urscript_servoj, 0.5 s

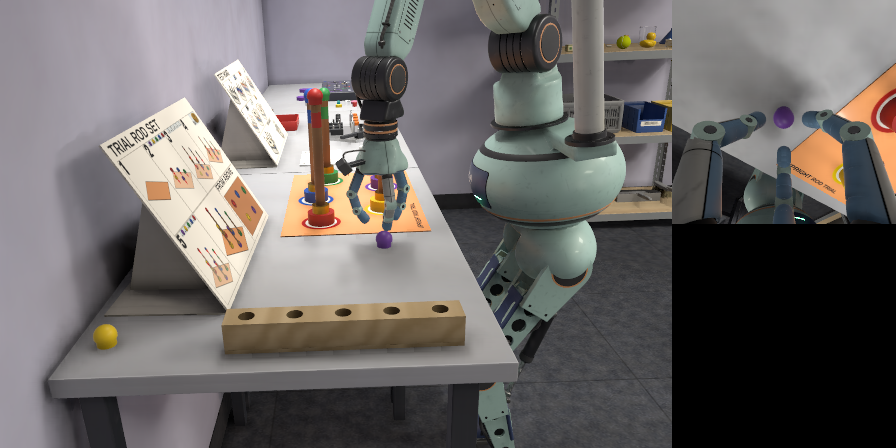R joints -42 33 115 -10 27 131, 312 299 56, -1 0 -100, 17 -98 0, 48, tips 0 -32 146, 28 16 147, -28 16 147. Torso joints 285. Base. Camera 391 1320 433, 1 -94 -35, -100 1 -4
servoj([-0.7270, 0.5708, 2.0101, -0.1802, 0.4772, 2.2790])
rq_move(169)
set_thumb([0.000, -0.032, 0.146])
set_index([0.028, 0.016, 0.147])
set_middle([-0.028, 0.016, 0.147])
set_torso([0.285])
set_base([0.000, 0.000, 0.0000])

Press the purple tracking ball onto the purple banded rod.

servoj([-0.7228, 0.6447, 2.0081, -0.2084, 0.4072, 2.3062])
rq_move(209)
set_thumb([0.000, -0.024, 0.145])
set_index([0.019, 0.011, 0.144])
set_middle([-0.019, 0.011, 0.145])
set_base([0.000, 0.000, -0.0001])
